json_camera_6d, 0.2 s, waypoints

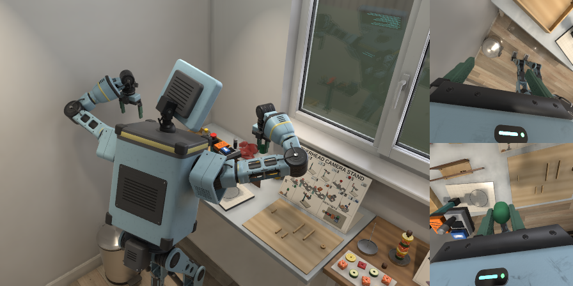R 235 29 1787, 1 83 55, 69 39 -60, 32. L -455 -163 2000, -1 83 56, 88 27 -39, 110. Base. Camera 1370, 0 -83 -55
{"right": {"position": [0.235, 0.029, 1.787], "rotation": [0.720, -0.388, 0.575, 0.694, 0.394, -0.603], "gripper": 0.032}, "left": {"position": [-0.455, -0.163, 2.000], "rotation": [0.472, -0.488, 0.735, 0.882, 0.268, -0.388], "gripper": 0.110}, "base": [0.000, 0.000, 0.000]}

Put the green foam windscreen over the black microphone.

{"right": {"position": [0.166, -0.035, 1.809], "rotation": [0.718, -0.376, 0.586, 0.696, 0.384, -0.607], "gripper": 0.000}, "left": {"position": [-0.454, -0.162, 2.000], "rotation": [0.477, -0.484, 0.734, 0.879, 0.261, -0.399], "gripper": 0.110}, "base": [-0.001, 0.000, -0.001]}
